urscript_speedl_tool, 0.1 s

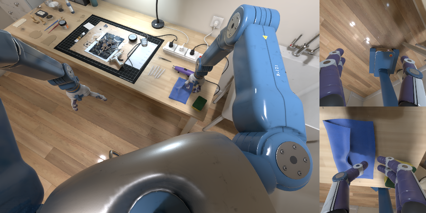R 217 765 477, -5 100 0, 93 5 -35, 21, tips 0 -19 146, 12 18 147, -12 18 146. L -360 634 310, 0 100 0, 95 0 31, 126, tips 0 75 145, 12 -74 147, -12 -74 147. Camera 1584, 1 91 42, 100 -1 0

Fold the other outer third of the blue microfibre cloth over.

speedl(in_tool([-0.013, -0.001, 0.100, 0.00, 0.02, 0.43]), a=5) # right
rq_move(213) # right
set_thumb([0.000, 0.000, 0.000]) # right
set_index([0.000, 0.000, 0.000]) # right
set_middle([0.000, 0.000, 0.000]) # right
speedl(in_tool([0.000, 0.000, 0.000, 0.00, 0.00, 0.00]), a=5) # left
rq_move(0) # left
set_thumb([0.000, 0.000, 0.000]) # left
set_index([0.000, 0.000, 0.000]) # left
set_middle([0.000, 0.000, 0.000]) # left
